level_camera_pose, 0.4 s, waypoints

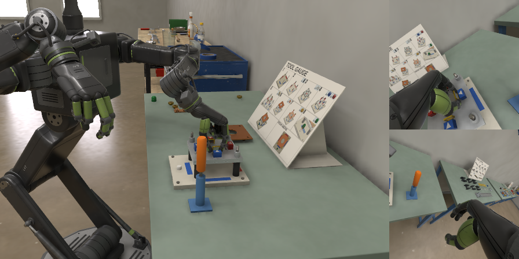R -206 268 664, 0 100 0, 80 0 -60, 41, tips 15 19 124, 24 75 125, 6 75 126, -10 40 66, -21 39 60. L 69 420 901, 8 99 -13, -99 6 -16, 7, tips 15 -31 124, 16 -62 125, 7 -44 69, -10 -41 61, -21 -40 55. Base. Camera 517, 1 37 93, 100 -2 0
R448567416500600500580500440041t500500500i500500500m500500500r500500500l500500500 L517605475508599487401506484007t500500500i500500500m500500500r500500500l500500500 B500500500

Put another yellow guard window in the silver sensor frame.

Rm499501500 L517606475508599487401506484000t500497499i500503499m500500501l500501500
